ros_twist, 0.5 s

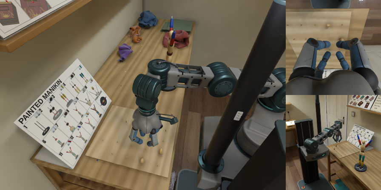R -21 409 131, -2 0 -100, -71 71 1, 32, tips 0 -25 157, 25 0 157, 0 25 158, -26 0 158. Base. Camera -431 306 758, 70 20 -68, 27 -96 0

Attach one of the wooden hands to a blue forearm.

twist: {linear: {x: -0.071, y: 0.008, z: -0.100}, angular: {x: 0.00, y: 0.01, z: -0.04}}
gripper: {position: 0.032}
thumb: {thumb_x: 0.000, thumb_y: 0.000, thumb_z: 0.000}
index: {index_x: 0.000, index_y: 0.000, index_z: 0.000}
middle: {middle_x: 0.000, middle_y: 0.000, middle_z: 0.000}
ring: {ring_x: 0.000, ring_y: 0.000, ring_z: 0.000}
cmd_vel: {linear: {x: 0.000, y: 0.000}, angular: {z: 0.000}}
